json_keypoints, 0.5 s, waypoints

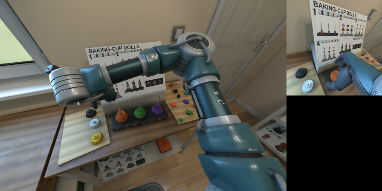R 474 84 963, 22 25 -94, 75 -67 0, 45, tips 15 6 124, 15 88 125, 6 44 74, -10 40 66, -21 39 60. Base. Head -14 43. Camera 134 -22 1281, 71 -18 -69, -25 -97 0
{"arm": {"points": [447.5, 53.4, 1076.2, 449.8, 105.1, 963.2, 498.0, 62.1, 963.0], "thumb": [14.6, 6.1, 124.1], "index": [14.5, 87.9, 125.5], "middle": [6.4, 43.6, 73.7], "ring": [-9.5, 40.2, 66.3], "little": [-21.2, 39.3, 59.6]}, "base": [0.0, 0.0, 0.000], "head": [-0.251, 0.752]}

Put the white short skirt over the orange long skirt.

{"arm": {"points": [450.8, 127.7, 1016.1, 460.4, 178.4, 903.0, 502.7, 129.4, 903.2], "thumb": [14.6, 6.8, 124.1], "index": [14.6, 87.3, 125.5], "middle": [6.4, 43.9, 73.3], "ring": [-9.5, 40.1, 65.8], "little": [-21.0, 38.5, 58.9]}, "base": [-0.1, -1.0, 0.001]}
